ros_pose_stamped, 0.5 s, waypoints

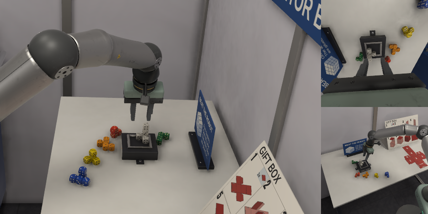R 543 -358 137, 24 9 -97, -37 93 -1, 36. Base. Camera -645 -651 843, 86 17 -48, 24 -97 9
pose: {position: {x: 0.5434, y: -0.3576, z: 0.1366}, orientation: {x: -0.187, y: 0.974, z: 0.020, w: 0.126}}
gripper: {position: 0.0362}
base: {forward: 0.0000, left: 0.0000, turn_left: 0.000}

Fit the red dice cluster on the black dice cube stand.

pose: {position: {x: 0.5846, y: -0.2906, z: 0.1020}, orientation: {x: -0.431, y: 0.901, z: -0.005, w: 0.046}}
base: {forward: -0.0002, left: -0.0001, turn_left: 0.000}
